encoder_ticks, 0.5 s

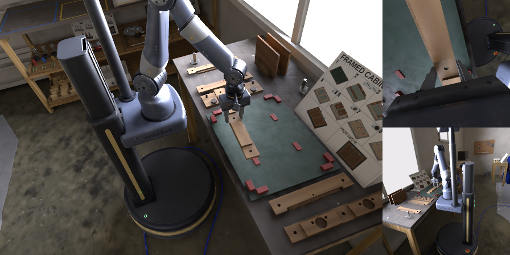R joints 38 26 110 0 44 -123, 333 -210 98, 0 0 -100, -100 9 0, 49. Torso joints 488. Base. Camera 12 -859 846, 14 66 -74, 94 -32 -10
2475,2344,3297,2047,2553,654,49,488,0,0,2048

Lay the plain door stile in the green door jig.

2591,2426,3212,2041,2554,488,40,488,0,0,2048
